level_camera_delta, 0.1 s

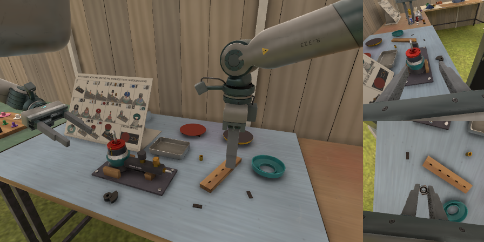R 125 309 418, 0 100 0, 30 0 95, 21. L -349 301 553, 84 40 -36, -39 -1 -92, 78. Base. Camera 431, -1 42 91, 100 2 0

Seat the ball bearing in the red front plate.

R451481542500500500494 L500500500
